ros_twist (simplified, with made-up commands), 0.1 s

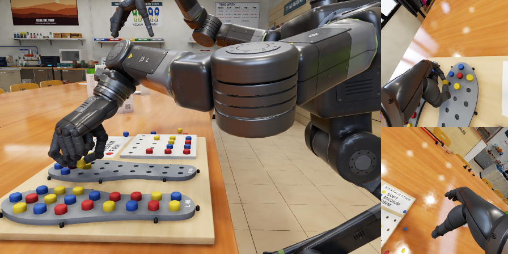R 582 -118 323, 0 0 -100, 100 0 0, 96, tips 15 -12 123, 21 106 124, 4 106 125, -13 107 122, -28 104 102. L 585 285 36, 0 0 -100, -72 -70 0, 4, tips 18 -33 106, 19 -60 108, 7 -44 63, -10 -42 56, -22 -41 51. Camera 346 770 230, 6 -97 -22, -100 -6 1

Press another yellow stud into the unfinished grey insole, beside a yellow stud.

right_twist: {linear: {x: 0.000, y: 0.000, z: 0.000}, angular: {x: 0.00, y: 0.00, z: 0.00}}
right_gripper: {position: 0.096}
right_thumb: {thumb_x: 0.000, thumb_y: 0.000, thumb_z: 0.000}
right_index: {index_x: 0.000, index_y: 0.000, index_z: 0.000}
right_middle: {middle_x: 0.000, middle_y: 0.000, middle_z: 0.000}
right_ring: {ring_x: 0.000, ring_y: 0.000, ring_z: 0.000}
right_little: {little_x: 0.000, little_y: 0.000, little_z: 0.000}
left_twist: {linear: {x: 0.014, y: 0.001, z: -0.026}, angular: {x: 0.00, y: 0.00, z: 0.00}}
left_gripper: {position: 0.000}
left_thumb: {thumb_x: 0.000, thumb_y: 0.000, thumb_z: 0.000}
left_index: {index_x: 0.000, index_y: 0.000, index_z: 0.000}
left_middle: {middle_x: 0.000, middle_y: 0.000, middle_z: 0.000}
left_ring: {ring_x: 0.000, ring_y: 0.000, ring_z: 0.000}
left_little: {little_x: 0.000, little_y: 0.000, little_z: 0.000}
